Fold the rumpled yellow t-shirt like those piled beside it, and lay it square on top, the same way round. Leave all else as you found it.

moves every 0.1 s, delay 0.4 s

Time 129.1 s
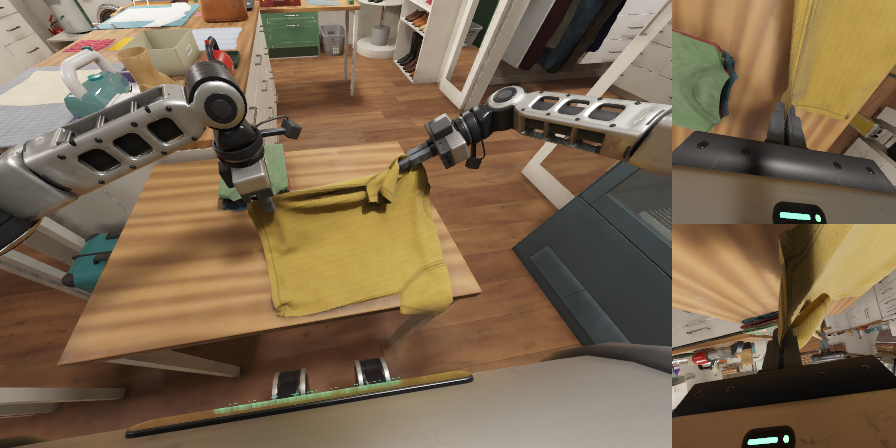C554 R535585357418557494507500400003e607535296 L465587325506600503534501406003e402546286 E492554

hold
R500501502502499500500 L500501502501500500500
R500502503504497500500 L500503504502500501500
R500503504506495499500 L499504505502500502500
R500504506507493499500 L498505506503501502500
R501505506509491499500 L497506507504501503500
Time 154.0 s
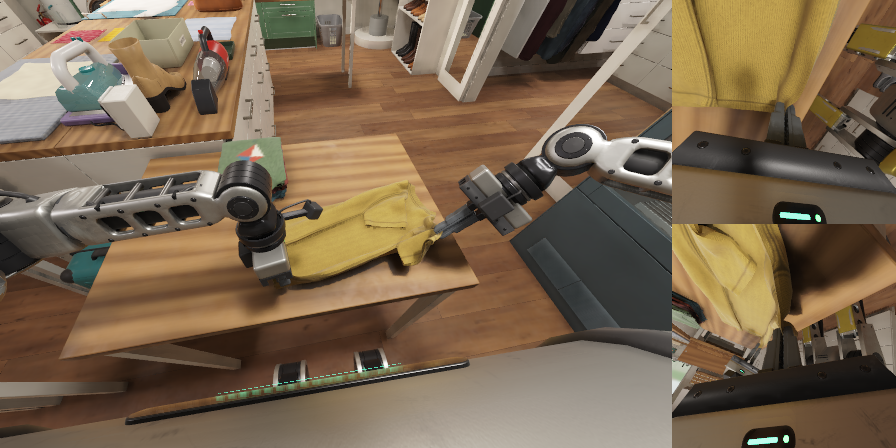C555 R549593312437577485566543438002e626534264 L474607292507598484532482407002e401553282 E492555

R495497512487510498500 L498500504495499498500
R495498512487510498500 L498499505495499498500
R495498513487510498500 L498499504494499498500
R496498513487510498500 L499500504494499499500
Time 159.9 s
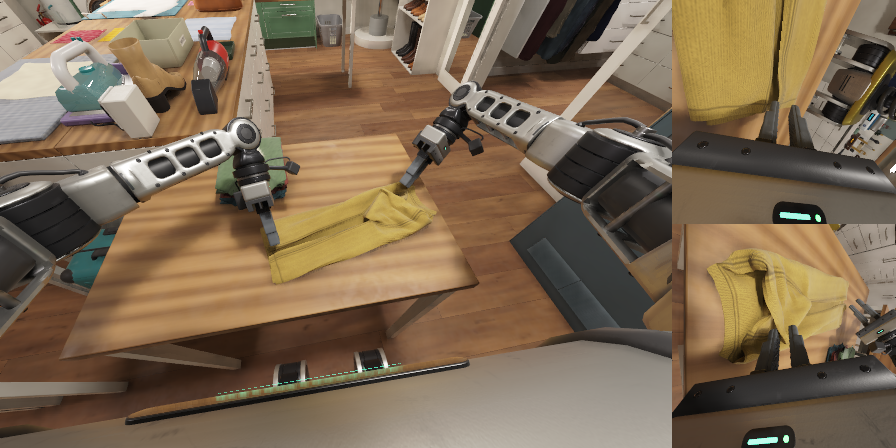C555 R542600353446571454446429454018e585548308 L466604313523576440528435429018e411554288 E492555

R509487502513490502504 L497485500509500504503
R509488502512491501500 L497485500509500503500
R508488502512491501504 L497485499509500503504
R508490501513490502500 L497486498509500503500
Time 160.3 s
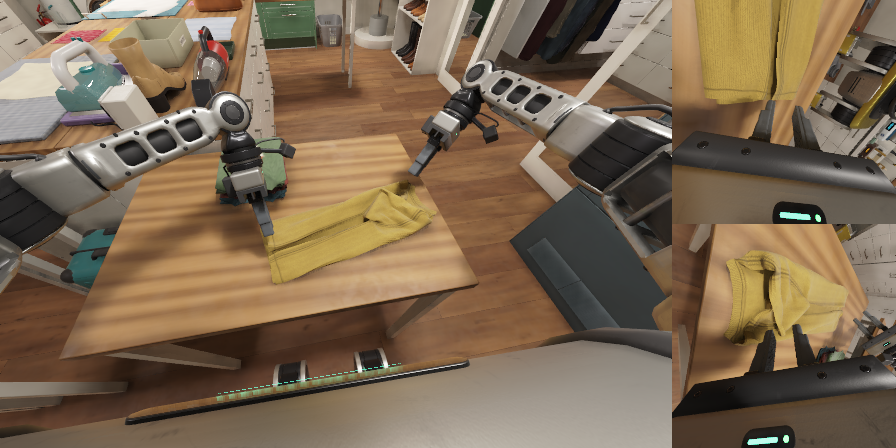C555 R546593354450576459454437438025e590544307 L465596314519586452530449420025e405548287 E492555

R507491500513490502503 L498487496509501503504
R506492500512490501500 L497488496509501504500
R505492500512491501503 L498489495509500504500
R505494500511492502500 L498491495508500503500
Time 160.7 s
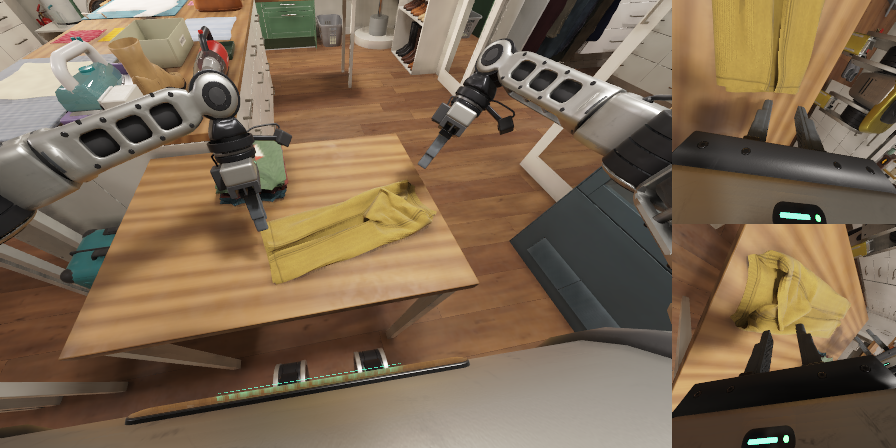C555 R550588355454582468466449421033e596541304 L463590314514593465533462413032e401544286 E492555

R504497498509493502500 L498493494507500502504
R502498499507494501500 L499495494505500502500
R501499499505496500500 L499497496504500501500e497495498
R501500500503498500500 L500498498e498495499
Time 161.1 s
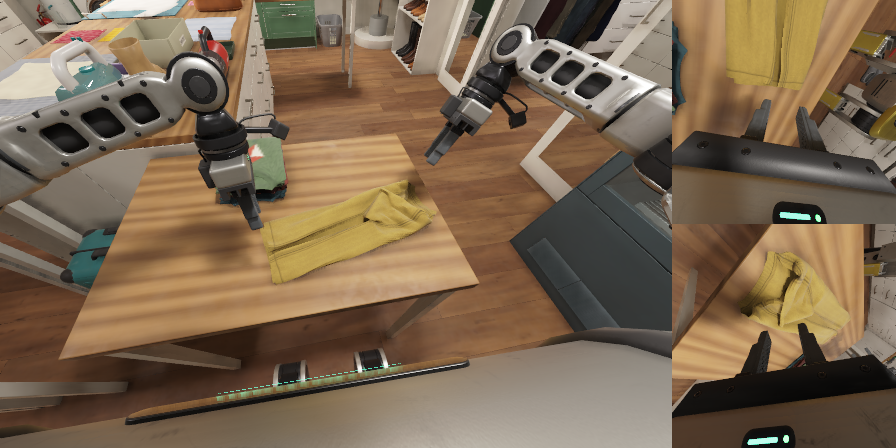C555 R552584355456587477479465408039e602539300 L462584312508597478534477409036e398540284 E492555

R500500500501499500504
hold
R500500500499500500497
hold
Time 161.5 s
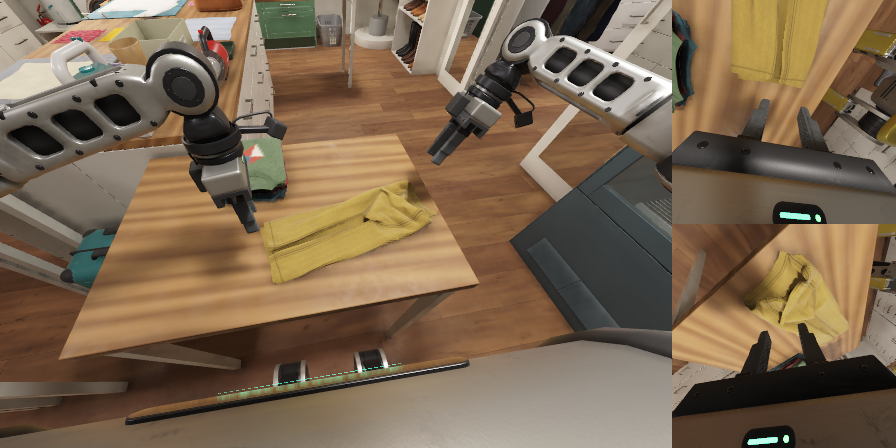C555 R554583355456588483488476404039e605539297 L462582310506599487534486407040e396538283 E492555

hold
hold
R497500497502498500500 L499501501500502500500
R493500494503496499500 L498501503500503500500
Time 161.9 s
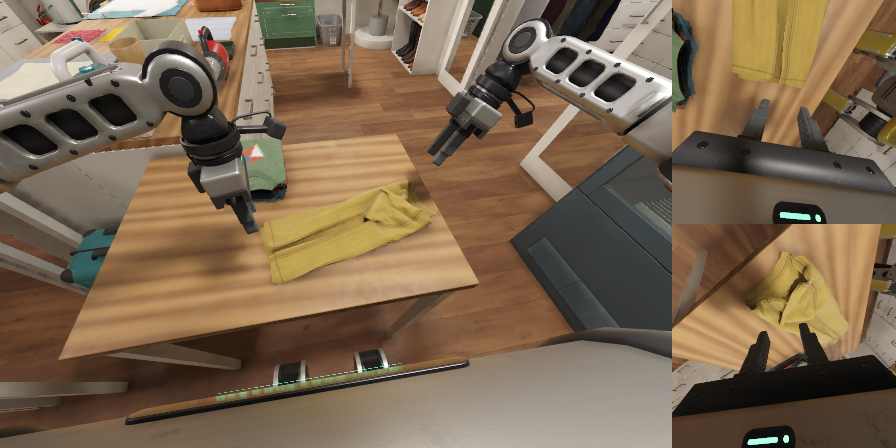C555 R554583355456588483489476403040e605539297 L462582309506599487534486407040e396538283 E492555

R490501490504493499500 L497500504501505499500
R487502487505490498500 L496500505501507499500
R483501484507488498500 L495500506501508498500
R480500483508486497500 L495501507501509498500
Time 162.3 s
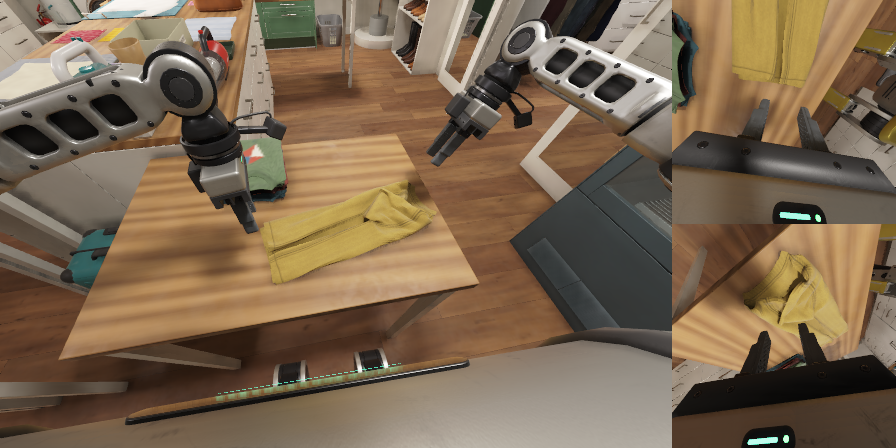C555 R553583354457589484491478403040e605539297 L461582310506599487533486407040e396538283 E492555

R479500482508486497500 L495502506502509498500
R478501482507486498500e499496502 L495502506502509498500
R479501482507485498500e499496502 L495501506502509498500
R479501483508485497500e497500503 L495502507502509498500
